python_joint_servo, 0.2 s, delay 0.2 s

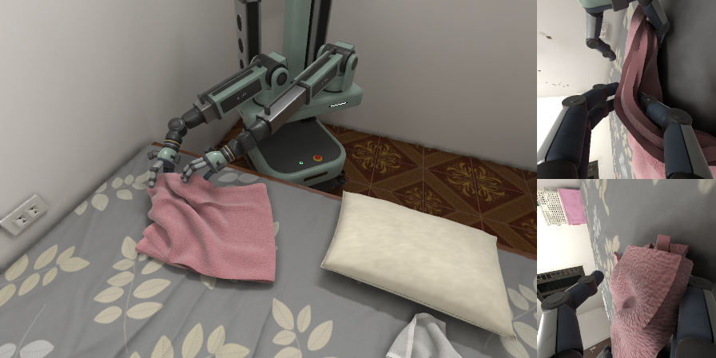R joints 76 76 29 68 -41 98, 337 -721 60, 75 -52 -41, -34 24 -91, 61, tips 0 -40 146, 12 39 146, -12 38 147. L joints -63 81 210 -115 19 111, 376 -613 93, 16 -94 -29, -5 29 -96, 13, tips 0 16 146, 12 -15 147, -12 -14 146. Torso joints 193. Camera 1068 -612 775, -63 28 -73, 39 92 1
right.servo_j([1.330, 1.333, 0.029, 1.191, -0.709, 1.704])
right.gripper.move(0.061)
right.move_thumb(0.000, -0.040, 0.146)
right.move_index(0.012, 0.039, 0.146)
right.move_middle(-0.012, 0.038, 0.147)
left.servo_j([-1.092, 1.406, 0.210, -2.003, 0.327, 1.932])
left.gripper.move(0.013)
left.move_thumb(0.000, 0.016, 0.146)
left.move_index(0.012, -0.015, 0.147)
left.move_middle(-0.012, -0.014, 0.146)
torso.move(0.193)

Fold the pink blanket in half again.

right.servo_j([1.343, 1.306, 0.023, 1.332, -0.701, 1.575])
right.gripper.move(0.051)
right.move_thumb(0.000, -0.035, 0.145)
right.move_index(0.012, 0.035, 0.146)
right.move_middle(-0.012, 0.034, 0.146)
left.servo_j([-1.085, 1.394, 0.209, -2.000, 0.332, 1.921])
left.gripper.move(0.010)
left.move_thumb(0.000, 0.014, 0.145)
left.move_index(0.012, -0.014, 0.146)
left.move_middle(-0.012, -0.013, 0.146)
